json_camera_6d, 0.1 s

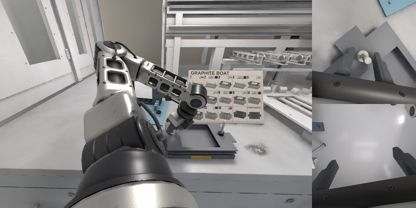R 244 490 -423, 0 88 47, -23 -45 86, 110. L 73 110 551, -27 64 72, 78 -30 55, 36. Base. Head 77 28. Camera 1259, 0 -88 -47
{"right": {"position": [0.244, 0.490, -0.423], "rotation": [-0.974, 0.107, -0.202, -0.228, -0.455, 0.861], "gripper": 0.110}, "left": {"position": [0.073, 0.110, 0.551], "rotation": [-0.566, -0.712, 0.416, 0.778, -0.296, 0.553], "gripper": 0.036}, "base": [0.000, 0.000, 0.000], "head": [1.340, 0.486]}

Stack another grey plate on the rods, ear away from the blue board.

{"right": {"position": [0.243, 0.491, -0.423], "rotation": [-0.974, 0.107, -0.202, -0.228, -0.455, 0.861], "gripper": 0.110}, "left": {"position": [0.072, 0.071, 0.533], "rotation": [-0.578, -0.708, 0.407, 0.770, -0.306, 0.560], "gripper": 0.036}, "base": [0.000, 0.000, 0.000], "head": [1.338, 0.486]}
